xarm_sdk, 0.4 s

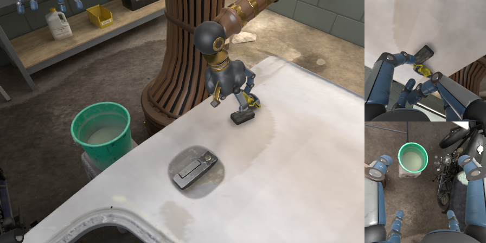R 638 35 1154, 29 38 -88, 76 -65 -3, 195, tips 0 -110 179, 109 0 179, 0 109 179, -109 0 179. L 358 703 963, -36 10 -93, 89 -24 -38, 0, tips 0 -34 121, 44 0 179, 0 -52 179, -44 0 179. Camera 908 1099 1599, -42 -52 -75, -75 66 -4
right.set_servo_cartesian([637.6, 35.2, 1153.6, -178.0, -28.6, 48.4])
right.set_gripper_position(850)
right.move_thumb(0.0, -109.6, 178.9)
right.move_index(109.4, -0.1, 179.0)
right.move_middle(0.0, 109.4, 179.0)
right.move_ring(-109.4, -0.1, 179.0)
left.set_servo_cartesian([357.7, 703.3, 962.8, -157.9, 0.1, 75.0])
left.set_gripper_position(0)
left.move_thumb(0.0, -34.5, 121.5)
left.move_index(44.4, 0.0, 178.8)
left.move_middle(0.0, -52.2, 179.1)
left.move_ring(-44.4, 0.0, 178.8)

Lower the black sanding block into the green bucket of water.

right.set_servo_cartesian([637.5, 35.2, 1153.6, -178.0, -28.6, 48.4])
left.set_servo_cartesian([332.2, 717.3, 907.9, -158.0, 0.1, 76.0])
left.move_thumb(0.0, -33.9, 121.6)
left.move_index(45.2, 0.0, 179.6)
left.move_middle(0.0, -52.8, 179.6)
left.move_ring(-45.2, 0.0, 179.6)
